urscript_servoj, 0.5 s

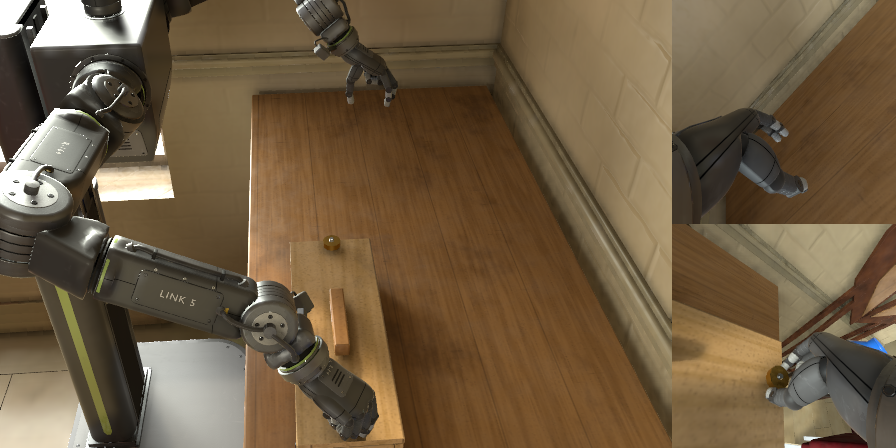R joints 46 103 -69 98 74 -34 37, 406 -602 111, 0 0 -100, 89 -45 0, 17, tips 14 19 104, 12 59 105, 6 38 58, -8 35 52, -18 34 46. L joints 100 45 -100 120 59 -71 75, 510 112 193, 0 0 -100, -99 12 0, 60, tips 12 -3 104, 20 -75 106, 6 -76 105, -8 -34 55, -18 -33 50. Torso joints 742. Base. Camera 349 -1167 893, 6 78 -62, 100 -7 0
servoj([0.8052, 1.8048, -1.2088, 1.7035, 1.2906, -0.5860, 0.6427]) # right
rq_move(202) # right
set_thumb([0.014, 0.019, 0.104]) # right
set_index([0.012, 0.059, 0.105]) # right
set_middle([0.006, 0.038, 0.058]) # right
set_ring([-0.008, 0.035, 0.052]) # right
set_little([-0.018, 0.034, 0.046]) # right
servoj([1.7493, 0.7923, -1.7504, 2.0940, 1.0251, -1.2391, 1.3086]) # left
rq_move(66) # left
set_thumb([0.012, -0.003, 0.104]) # left
set_index([0.020, -0.075, 0.106]) # left
set_middle([0.006, -0.076, 0.105]) # left
set_ring([-0.008, -0.034, 0.055]) # left
set_little([-0.018, -0.033, 0.050]) # left
set_torso([0.742])
set_base([0.000, 0.000, 0.0000])

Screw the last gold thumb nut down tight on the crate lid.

servoj([0.8054, 1.8040, -1.2083, 1.7029, 1.2908, -0.5874, 0.6428]) # right
rq_move(225) # right
set_thumb([-0.003, 0.025, 0.104]) # right
set_index([0.029, 0.054, 0.105]) # right
set_middle([0.006, 0.038, 0.057]) # right
set_ring([-0.008, 0.035, 0.051]) # right
rq_move(65) # left
set_base([0.000, 0.000, 0.0002])
